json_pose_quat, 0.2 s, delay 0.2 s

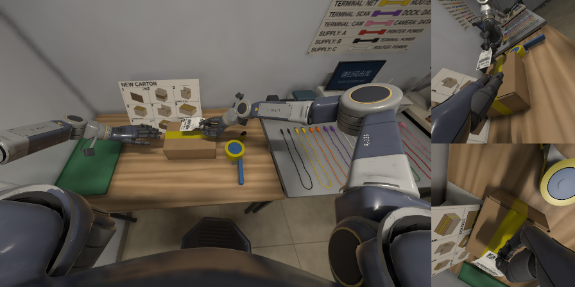R 551 96 971, 12 98 -16, 6 -17 -98, 0, tips 16 43 123, 22 52 126, 7 52 125, -12 47 122, -28 49 109. L 446 373 917, 7 -16 -99, -43 89 -17, 29, tips 55 -104 74, 27 -143 97, 4 -153 102, -18 -145 98, -40 -123 85. Base. Head 3 56. Camera 105 5 1480, 55 3 -83, 6 -100 0
{"right": {"position": [0.551, 0.096, 0.971], "rotation": [0.646, -0.761, 0.013, -0.065], "gripper": 0.000, "thumb": [0.016, 0.043, 0.123], "index": [0.022, 0.052, 0.126], "middle": [0.007, 0.052, 0.125], "ring": [-0.012, 0.047, 0.122], "little": [-0.028, 0.049, 0.109]}, "left": {"position": [0.446, 0.373, 0.917], "rotation": [0.019, -0.221, 0.971, -0.084], "gripper": 0.029, "thumb": [0.055, -0.104, 0.074], "index": [0.027, -0.143, 0.097], "middle": [0.004, -0.153, 0.102], "ring": [-0.018, -0.145, 0.098], "little": [-0.040, -0.123, 0.085]}, "base": [0.000, 0.000, 0.000], "head": [0.060, 0.978]}

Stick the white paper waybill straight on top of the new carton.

{"right": {"position": [0.523, 0.126, 0.947], "rotation": [0.536, -0.843, -0.049, -0.009], "thumb": [0.020, 0.076, 0.104], "index": [0.018, 0.026, 0.112], "middle": [0.005, 0.040, 0.118]}, "left": {"gripper": 0.030, "middle": [0.004, -0.152, 0.102], "little": [-0.040, -0.122, 0.085]}}
